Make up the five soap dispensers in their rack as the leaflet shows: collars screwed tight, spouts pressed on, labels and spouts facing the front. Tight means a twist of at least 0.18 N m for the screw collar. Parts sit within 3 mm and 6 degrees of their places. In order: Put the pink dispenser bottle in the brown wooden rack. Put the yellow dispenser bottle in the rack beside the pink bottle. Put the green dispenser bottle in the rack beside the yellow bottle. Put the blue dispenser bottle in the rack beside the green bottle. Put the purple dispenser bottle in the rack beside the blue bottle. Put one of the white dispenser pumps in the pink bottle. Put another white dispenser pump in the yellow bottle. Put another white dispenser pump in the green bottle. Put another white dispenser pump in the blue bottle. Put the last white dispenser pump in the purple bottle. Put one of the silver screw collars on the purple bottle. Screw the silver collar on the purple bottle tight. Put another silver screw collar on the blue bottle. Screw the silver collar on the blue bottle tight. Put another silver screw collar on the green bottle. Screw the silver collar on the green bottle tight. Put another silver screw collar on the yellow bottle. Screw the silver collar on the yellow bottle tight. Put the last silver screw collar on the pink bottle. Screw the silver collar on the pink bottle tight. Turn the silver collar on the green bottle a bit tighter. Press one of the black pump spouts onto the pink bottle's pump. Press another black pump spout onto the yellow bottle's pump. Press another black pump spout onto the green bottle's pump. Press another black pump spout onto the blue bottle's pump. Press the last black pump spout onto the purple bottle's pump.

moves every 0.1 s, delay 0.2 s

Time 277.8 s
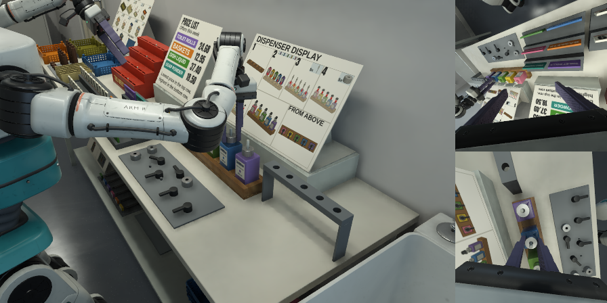C531 R501625480499600499402499481031e486578409 L412589560558578478468548582128e304561554

R501501500500500500510
hold
hold
hold
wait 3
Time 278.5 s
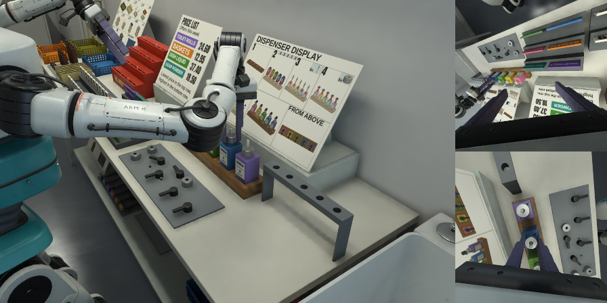C531 R501625480499600499402499481031e486578409 L412589560558578478468548582128e304561554

hold
R500500500501486500500
R500499500501464500500
R500499500500451500500
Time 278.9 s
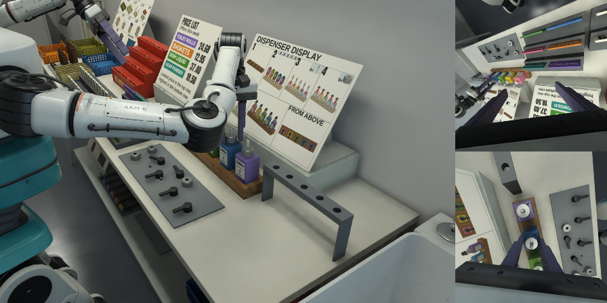C531 R501625480499600500404499473041e486578408 L412589560558578478468548582128e304561554

R500500501500448500500
R500500501500448500500
R500500500501448499500
R500500500501448500500
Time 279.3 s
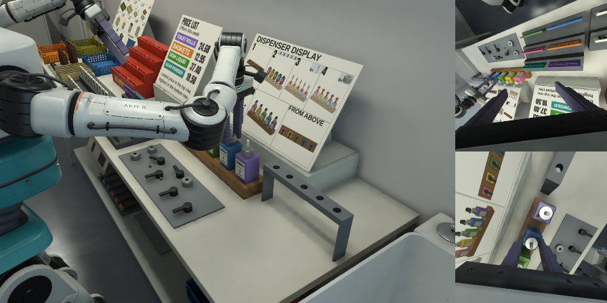C531 R501625480499600499451499413041e487576408 L412589560558578478468548582128e304561554

R500500500500448500500
R500500501500448500500
R500500501500448500500
R500500500501448500500
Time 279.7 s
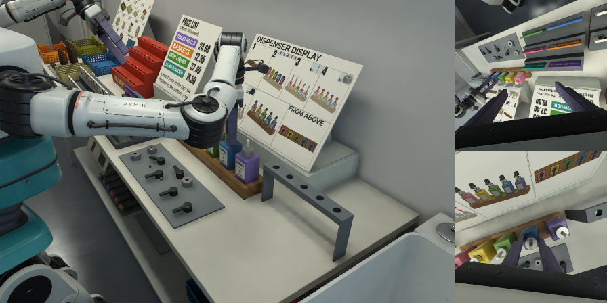C531 R501625479500600500528500404041e487575408 L412589560558578478468548582128e304561554

R500500500501448500500
R500500500500448500500
R499500500500448500500
R499500500501448500500
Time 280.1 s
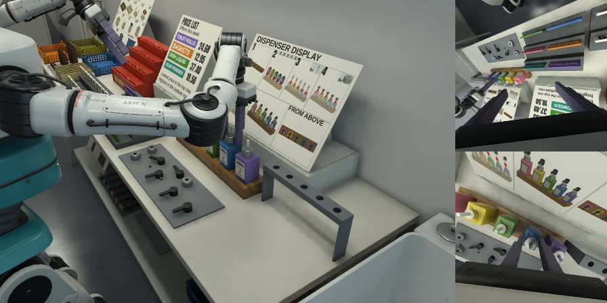C531 R501625479500600500589500454041e487574408 L412589560558578478468548582128e304561554

R500500500501448500500
R500500500500448500500
R500500500500448500500
R500500500500448500500
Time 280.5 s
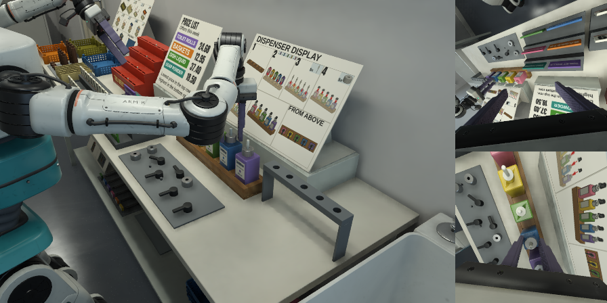C531 R501625479500600501595500532041e487573407 L412589560558578478468548582128e304561554

R500500500500448500500
R500500500501448500500
R500500500501448500500
R500500499500448500500
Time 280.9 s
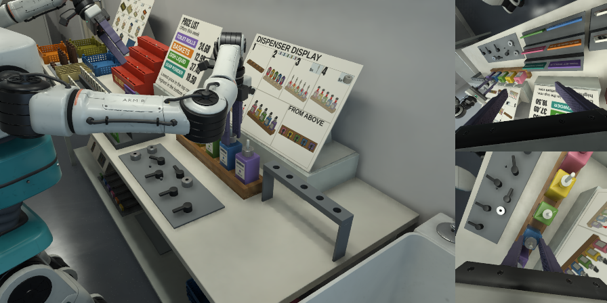C531 R501625480499600501543499590041e487572407 L412589560558578478468548582128e304561554

R500500499500447499500
R500500500500448499500
R500499500500448500500
R500500500500448500500
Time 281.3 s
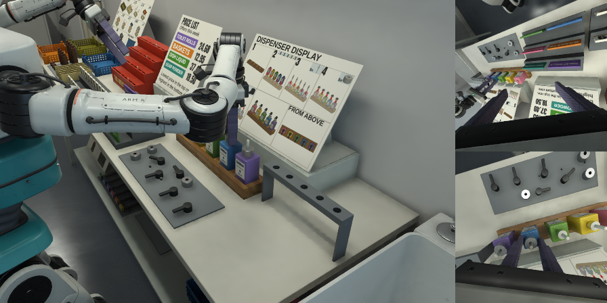C531 R501625480499600501464499593041e487571406 L412589560558578478468548582128e304561554

R500500500500448500500
R500500500500462500500
R500500500500483500500
hold
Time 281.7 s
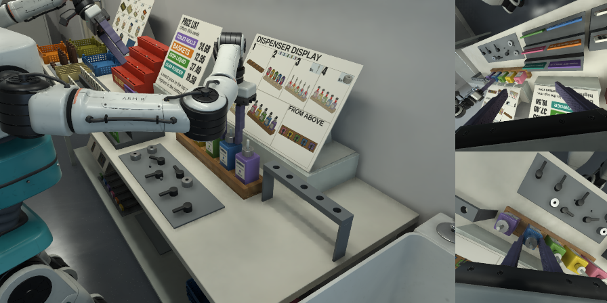C531 R501625480499600500412499547041e487571406 L412589560558578478468548582128e304561554

R500500500500500500460
hold
hold
hold
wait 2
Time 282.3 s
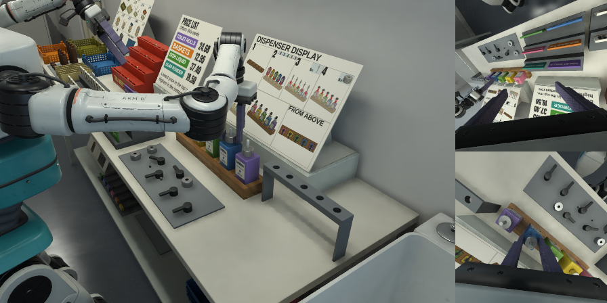C531 R501625480499600500410499543038e487571406 L412589560558578478468548582128e304561554

hold
hold
R500501500500505500500
R500501500500522500500
R500502500500538500500
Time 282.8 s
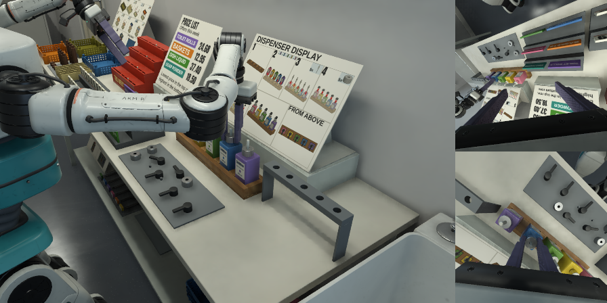C531 R501625480499600500414499550030e487571406 L412589560558578478468548582128e304561554

R500502500500544500500
R500501500500545500500
R500501500500545501500
R500501500500545501500
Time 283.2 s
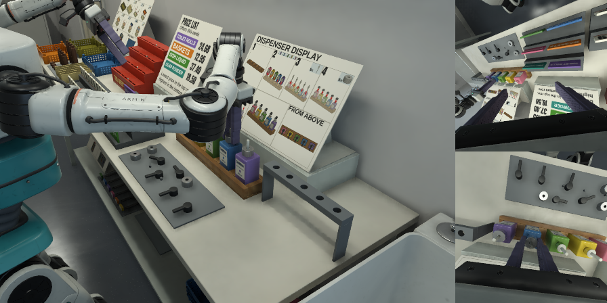C531 R501625480499600501456499590030e487571406 L412589560558578478468548582128e304561554

R500501500500545500500
R500501501500546500500
R500501501500546501500
R500501501500545501500
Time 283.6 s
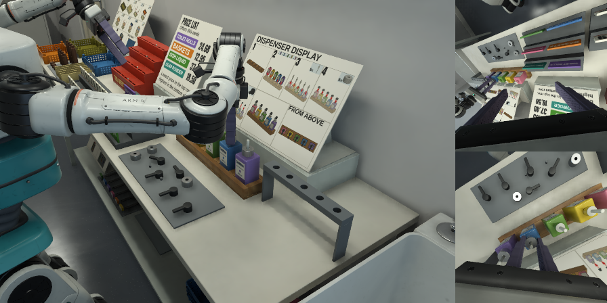C531 R501625480500600501524499597030e487572407 L412589560558578478468548582128e304561554

R500502501500545500500
R500501501500545500500
R500501501500545500500
R500501501500546500500
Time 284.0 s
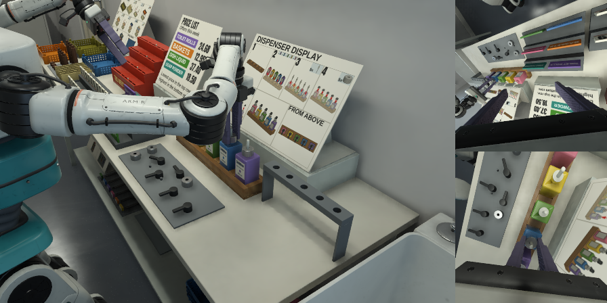C531 R501625479500600501581500559030e487573407 L411589559558578478468548582128e304561554

R500501501500546500500
R500501500501545500500
R500501500501545500500
R501501501500545501500
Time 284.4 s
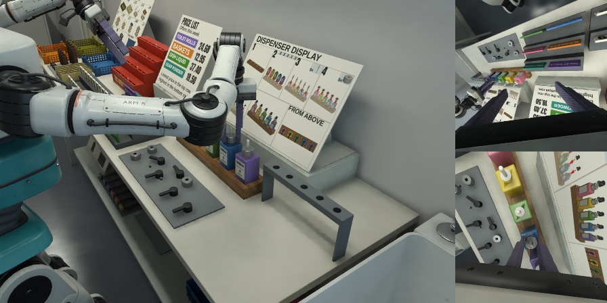C531 R501625479501600500600499493030e487574408 L412589560558578478468548582128e304561554

R501501501500545501500
R500501501500546500500
R500501500500546500500
R500501500501545500500
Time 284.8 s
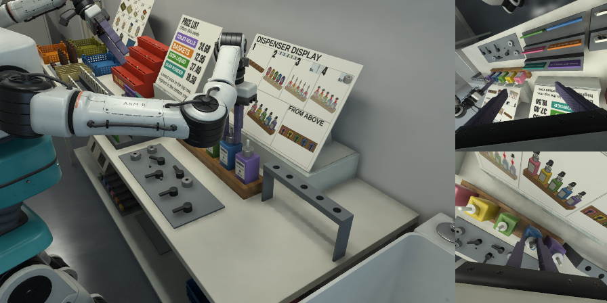C531 R501625479500600500571500430030e487575408 L412589560558578478468548582128e304561554

R500501500501545500500
R501501500500545500500
R501501501500545500500
R500501500500546500500
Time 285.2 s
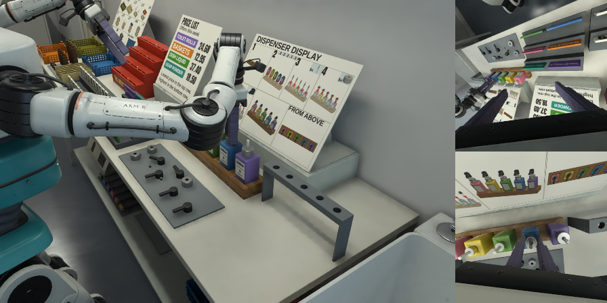C531 R501625479500600500510500400029e486577408 L412589560558578478468548582128e304561554

R500501500500546500500
R501501500500545500500
R501501500500545500500
R500501500500546500500
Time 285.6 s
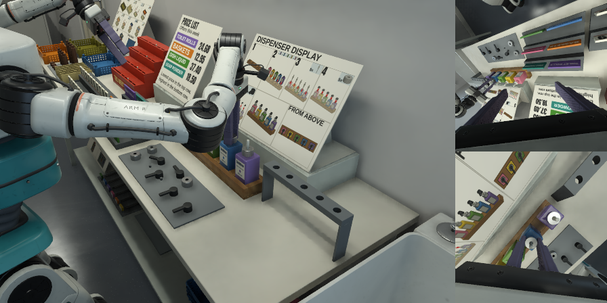C531 R501625480500600499443499418029e486578409 L412589560558578478468548582128e304561554

R500501500500546500500
R500501500500543500500
R500501500500527500500
R500501501500510500500
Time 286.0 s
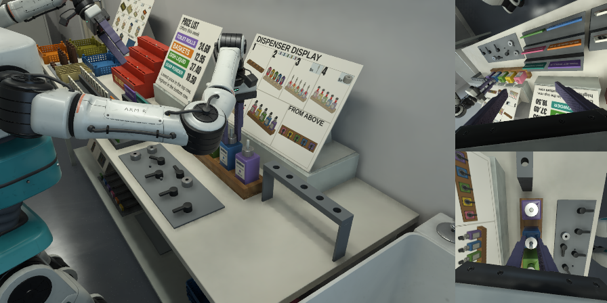C531 R501625480499600500404499473029e486580409 L412589560558578478468548582128e304561554

hold
hold
R500501500500500500515
R500501500500500500512
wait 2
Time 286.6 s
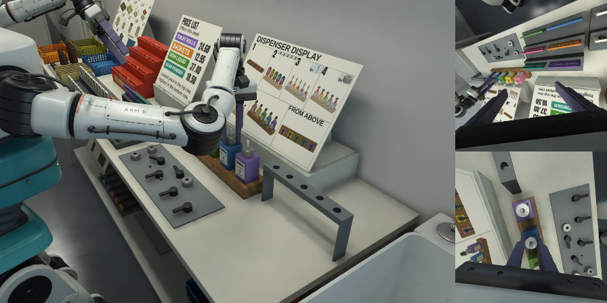C531 R501625480499600499402499482029e486580409 L412589560558578478468548582128e304561554

hold
hold
R500500500500497500500
R500500500500479500500
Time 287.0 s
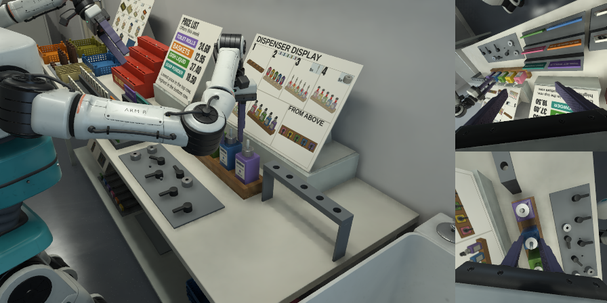C531 R501626480499600499402499482041e486580409 L412589560558578478468548582128e304561554

R501499500501458500500e503489495
R501499500501449500500e503487495
R500500500500447500500
R500501500500446500500
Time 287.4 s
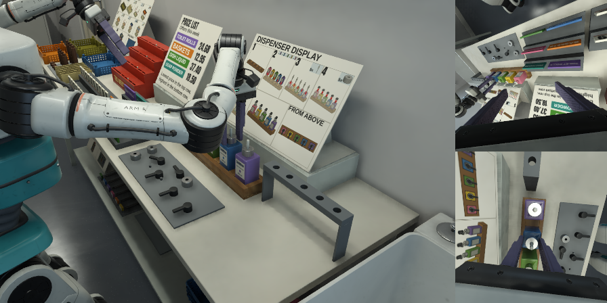C531 R501625480500600500425499434041e487577408 L412589560558578478468548582128e304561554

R500500500500446500500
R500499500501446500500
R500500500501447500500
R500500500500447500500
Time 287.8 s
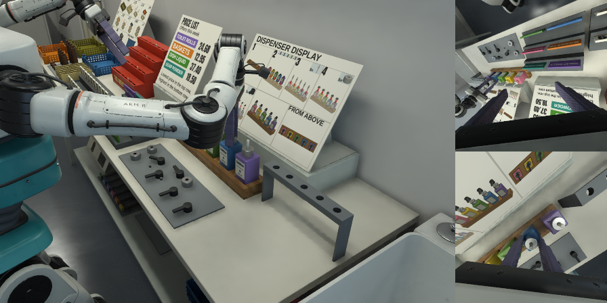C531 R501625479500600500498500400041e487575408 L412589560558578478468548582128e304561554

R500500501500446500500
R500500501501446500500
R500500501501447500500
R499500500500447499500
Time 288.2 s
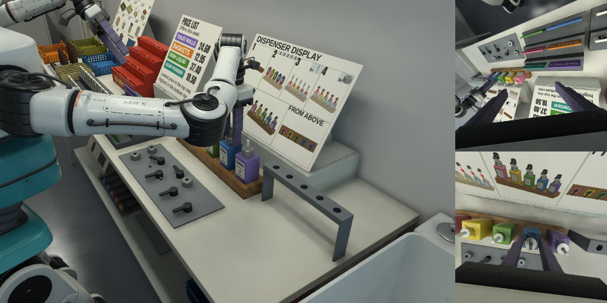C531 R501626479500600500579500439041e487574407 L412589560558578478468548582128e304561554

R499500500500446499500
R500500500500446500500
R500500500500447501500
R500500500500447500500
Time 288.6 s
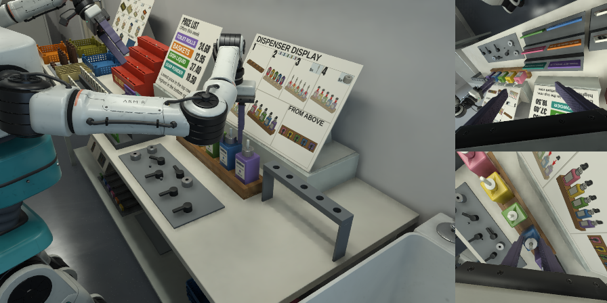C531 R501626479500600500600499506041e487573407 L412589560558578478468548582128e304561554

R500500500501446500500
R500500499501446500500
R500500499500447500500
R500500500500447500500
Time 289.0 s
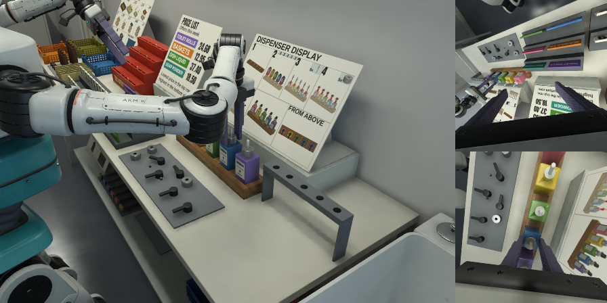C531 R501626480500600501563499578041e487572407 L412589560558578478468548582128e304561554

R500500500500449500500
R501500499500467500500
R500500500500488500500
R500500500
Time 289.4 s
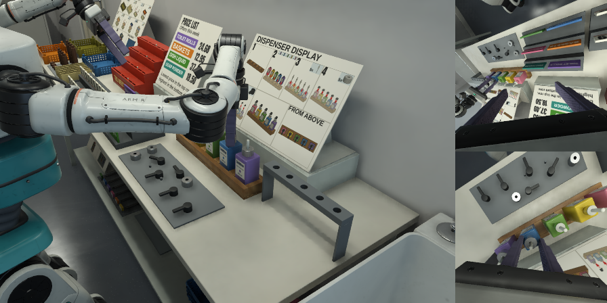C531 R501626480499600501499499600041e487571406 L412589560558578478468548582128e304561554

R500500500500500500496
hold
hold
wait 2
R500500500500500500496
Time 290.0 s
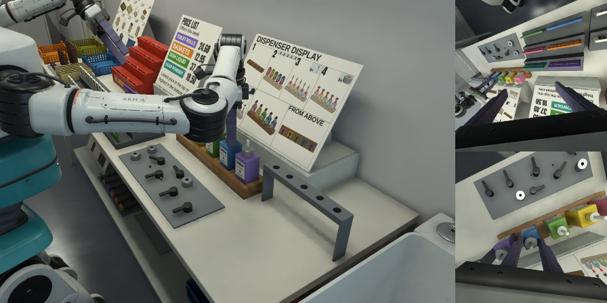C531 R501626480499600501497499600037e487571406 L412589560558578478468548582128e304561554

hold
R500500500500500500496
hold
R500500500500500500496
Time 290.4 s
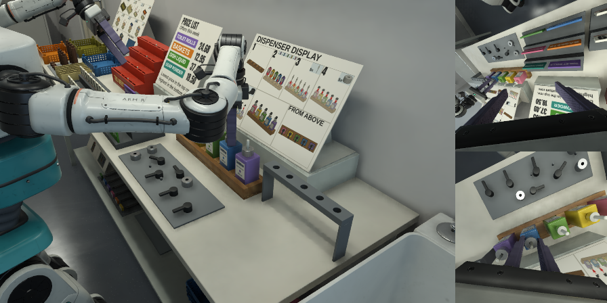C531 R501626480499600501497499600031e487572406 L412589560558578478468548582128e304561554

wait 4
R500500500500504500500
R500500500500511500500
R500501500500516500500
R500501500500518500500
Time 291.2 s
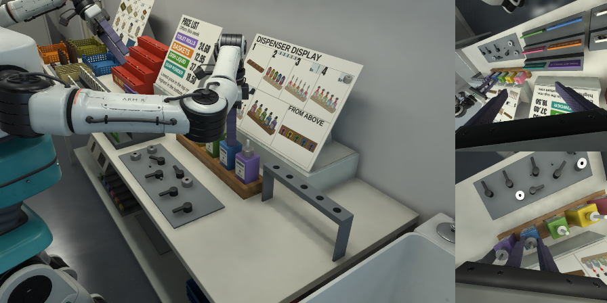C531 R501626480499600501502499600031e487572406 L412589560558578478468548582128e304561554

R500501500500518500500
R500501500500518500500
R500501501500518500500
R500501501500518500500
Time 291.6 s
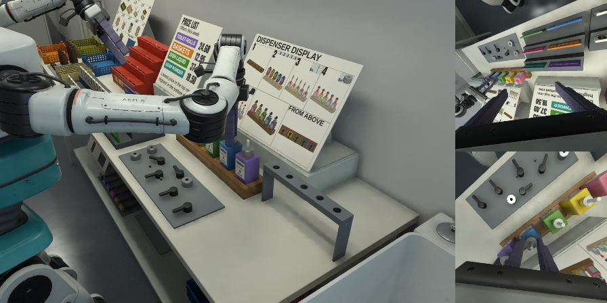C531 R502626479499600501532499595031e487572406 L412589560558578478468548582128e304561554

R500501501500518500500
R500501500500518500500
R500501500500518500500
R500501500500518500500
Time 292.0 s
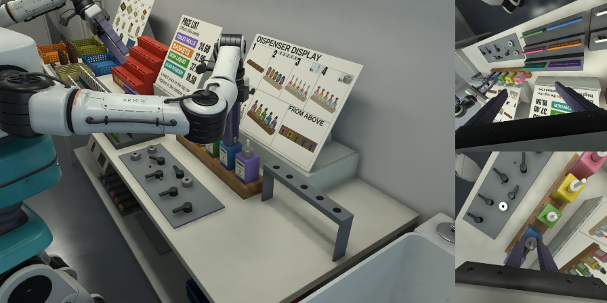C531 R501626479500600501554500584031e487572407 L412589560558578478468548582128e304561554

R500501501500517500500
R500501501500517500500
R500501501500518500500
R500501501500518500500
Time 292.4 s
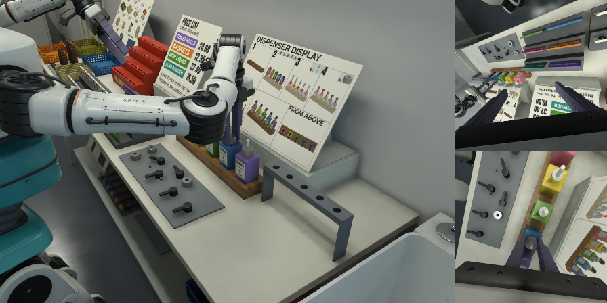C531 R501626479500600501575499566031e487573407 L412589560558578478468548582128e304561554

R500501501500518500500
R501500500501518501500
R501500500501518501500
R500501501500518500500
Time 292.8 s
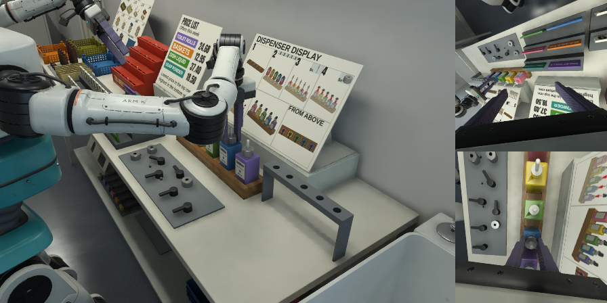C531 R501626479500600500591500542031e487573407 L412589560558578478468548582128e304561554

R500501501500517499500
R500501501500517500500
R500500500500518500500
R500501500500518500500
